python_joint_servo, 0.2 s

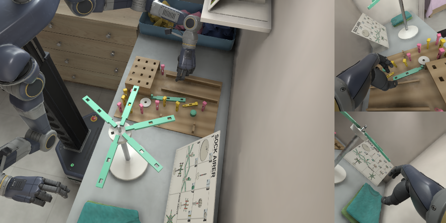R joints 105 18 -10 109 85 -108 -65, 255 -475 1047, 59 -2 -81, 80 21 57, 70, tips 15 4 125, 24 89 126, 6 89 125, -10 40 66, -21 39 60. L joints 47 68 -78 69 102 -79 -55, 512 188 956, -17 -5 -98, -26 97 -1, 36, tips 15 -19 125, 24 -77 127, 5 -64 121, -10 -40 66, -22 -40 59. Torso joints 628. Base. Camera 623 -575 1893, -10 50 -86, 97 25 3
right.servo_j([1.839, 0.311, -0.180, 1.901, 1.482, -1.887, -1.136])
right.gripper.move(0.070)
right.move_thumb(0.015, 0.004, 0.125)
right.move_index(0.024, 0.089, 0.126)
right.move_middle(0.006, 0.089, 0.125)
right.move_ring(-0.010, 0.040, 0.066)
right.move_little(-0.021, 0.039, 0.060)
left.servo_j([0.826, 1.191, -1.366, 1.209, 1.778, -1.381, -0.964])
left.gripper.move(0.036)
left.move_thumb(0.015, -0.019, 0.125)
left.move_index(0.024, -0.077, 0.127)
left.move_middle(0.005, -0.064, 0.121)
left.move_ring(-0.010, -0.040, 0.066)
left.move_little(-0.022, -0.040, 0.059)
torso.move(0.628)
base.move(0.000, 0.000, 0.000)

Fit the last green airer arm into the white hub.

right.gripper.move(0.071)
right.move_ring(-0.010, 0.041, 0.066)
left.gripper.move(0.065)
left.move_thumb(0.015, 0.010, 0.124)
left.move_index(0.018, -0.104, 0.124)
left.move_middle(0.006, -0.044, 0.082)
